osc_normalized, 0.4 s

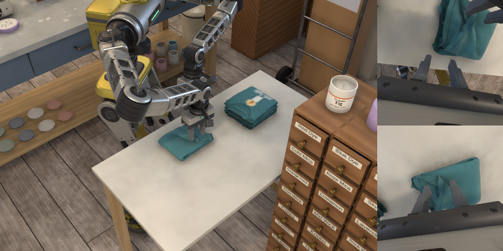R 331 -227 67, -6 1 -100, -58 -82 3, 40. L 274 -112 93, 0 -25 -97, -51 -83 21, 37. Base. Camera 643 -1244 1139, -23 68 -70, 95 30 -2

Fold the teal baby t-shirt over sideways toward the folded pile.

[-0.016, -0.017, -0.105, 0.016, -0.034, -0.022, 0.28, -0.027, 0.044, -0.005, 0.007, -0.025, 0.000, 0.32, 0.000, 0.000, 0.000]
